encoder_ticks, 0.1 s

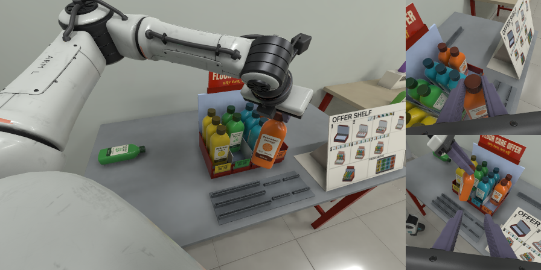R joints 105 45 -88 64 136 -83 -60, 573 -175 415, 7 74 -67, 99 -10 0, 44. L joints 112 35 -101 113 62 -71 81, 572 94 329, 70 -9 -70, -9 -99 4, 32. Torso joints 396. Base. Head 36 42. Camera 138 49 592, 60 44 -67, 59 -81 0
3245,2555,1051,2772,3598,1101,1362,44,3318,2447,896,3338,2758,1242,2974,32,396,0,0,2048,2458,2526

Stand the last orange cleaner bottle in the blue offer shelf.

3244,2556,1051,2774,3599,1102,1362,44,3304,2334,895,3232,2738,1180,3058,22,396,0,0,2048,2457,2526
